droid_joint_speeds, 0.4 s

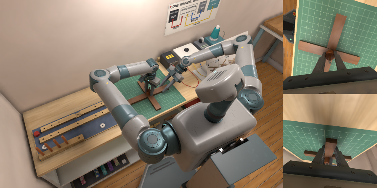R joints 94 45 -125 105 -53 30 -64, 558 -125 20, -3 64 -77, -100 -4 0, 39. L joints 87 14 -102 99 85 -78 -157, 553 -12 36, 0 0 -100, 89 46 0, 34. Torso joints 734. Base. Camera -155 410 1101, 54 -27 -80, -42 -90 3

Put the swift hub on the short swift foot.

[0.00, 0.00, 0.00, 0.00, 0.00, 0.00, 0.00, 0.74, 0.00, 0.00, 0.00, 0.00, 0.00, 0.00, 0.00, 0.76, 0.000, 0.000, 0.000, 0.000]
